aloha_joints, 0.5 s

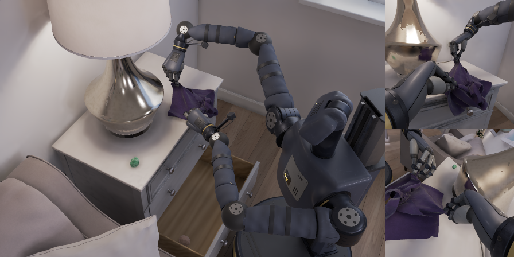R joints 17 114 -26 71 -29 80 103, 382 -602 833, 1 2 -100, 70 72 2, 0, tips 15 53 120, 24 56 127, 5 38 118, -10 43 56, -22 41 51. L joints 84 -21 -92 81 20 -27 108, 334 -433 796, -24 -76 -61, -66 58 -47, 0, tips 13 -42 126, 25 -47 125, 6 -52 128, -12 -74 122, -22 -42 51. Torso joints 392. Camera 692 661 2007, -19 -63 -75, -96 28 1
[1.468, -0.368, -1.601, 1.418, 0.349, -0.471, 1.889, 0.00, 0.013, -0.042, 0.126, 0.025, -0.047, 0.125, 0.006, -0.052, 0.128, -0.012, -0.074, 0.122, -0.022, -0.042, 0.051, 0.291, 1.987, -0.457, 1.243, -0.505, 1.397, 1.803, 0.00, 0.015, 0.053, 0.120, 0.024, 0.056, 0.127, 0.005, 0.038, 0.118, -0.010, 0.043, 0.056, -0.022, 0.041, 0.051, 0.392]

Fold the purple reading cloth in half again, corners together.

[1.465, -0.368, -1.602, 1.419, 0.346, -0.471, 1.889, 0.00, 0.020, -0.080, 0.106, 0.018, -0.031, 0.116, 0.004, -0.030, 0.114, -0.012, -0.074, 0.122, -0.021, -0.041, 0.051, 0.260, 2.042, -0.348, 1.257, -0.490, 1.439, 1.890, 0.00, 0.019, 0.074, 0.108, 0.019, 0.035, 0.117, 0.005, 0.037, 0.117, -0.010, 0.043, 0.056, -0.022, 0.042, 0.052, 0.393]
